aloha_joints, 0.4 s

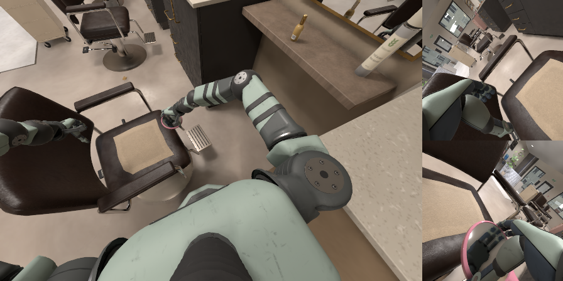R joints 87 15 53 70 14 4 -60, 598 -13 134, -2 14 -99, 83 56 6, 81, tips 16 -22 97, 19 100 99, 3 98 101, -12 97 99. L joints 127 42 25 94 27 6 -35, 589 333 273, 1 -1 -100, -99 -10 0, 64, tips 13 -1 105, 18 -78 105, 4 -77 105, -10 -78 102. Torso joints 541. Camera 111 -25 794, 39 -19 -90, -43 -90 0
[2.212, 0.727, 0.439, 1.644, 0.474, 0.109, -0.605, 0.79, 0.013, -0.001, 0.105, 0.018, -0.078, 0.105, 0.004, -0.077, 0.105, -0.010, -0.078, 0.102, 1.522, 0.255, 0.925, 1.220, 0.240, 0.062, -1.054, 1.00, 0.016, -0.022, 0.097, 0.019, 0.100, 0.099, 0.003, 0.098, 0.101, -0.012, 0.097, 0.099, 0.541]

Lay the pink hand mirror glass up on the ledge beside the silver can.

[2.210, 0.728, 0.439, 1.644, 0.473, 0.111, -0.605, 0.79, 0.013, -0.001, 0.105, 0.018, -0.077, 0.106, 0.004, -0.077, 0.105, -0.010, -0.079, 0.102, 1.635, 0.403, 0.932, 1.259, 0.339, 0.040, -0.970, 1.00, 0.013, 0.003, 0.104, 0.017, 0.078, 0.106, 0.004, 0.087, 0.103, -0.010, 0.092, 0.101, 0.541]
